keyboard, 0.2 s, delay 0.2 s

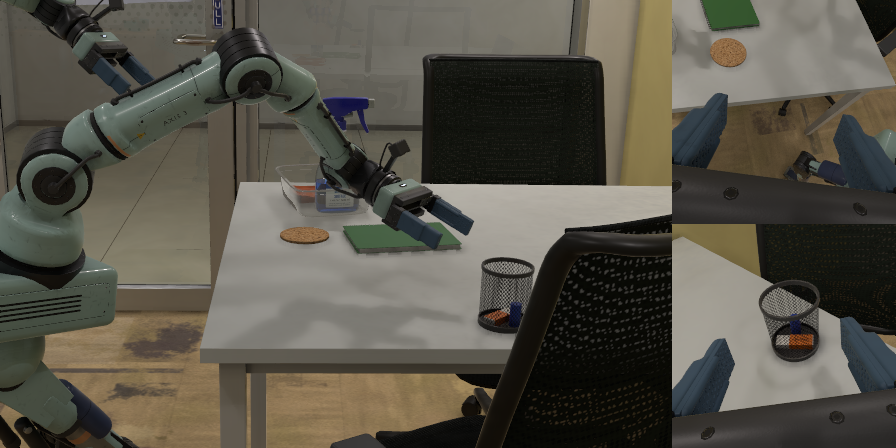R 192 448 1438, 75 34 -56, -59 -3 -81, 94. L -373 270 1762, 73 62 -28, -30 -8 -95, 94. Camera 1337, 1 29 96, 100 -2 0

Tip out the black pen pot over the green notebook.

R> f3 s1
